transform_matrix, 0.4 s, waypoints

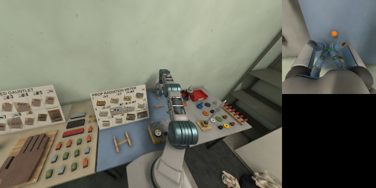R 708 -250 21, 0 0 -100, 79 62 0, 11, tips 0 -14 157, 14 0 157, 0 15 157, -15 0 157. Base. Camera 21 142 725, 71 -19 -68, -25 -97 0
matrix: -0.618 0.786 -0.001 0.708 0.786 0.618 0.003 -0.250 0.003 0.001 -1.000 0.021; gripper: 0.011; thumb: 0.000 -0.014 0.157; index: 0.014 0.000 0.157; middle: 0.000 0.015 0.157; ring: -0.015 0.000 0.157
base: 0.000 0.000 0.000

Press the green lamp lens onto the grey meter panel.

matrix: -0.501 0.866 0.001 0.671 0.866 0.501 0.001 -0.233 0.001 0.002 -1.000 0.070; gripper: 0.000; thumb: 0.000 -0.008 0.153; index: 0.003 0.000 0.152; middle: 0.000 0.005 0.152; ring: -0.004 0.000 0.152
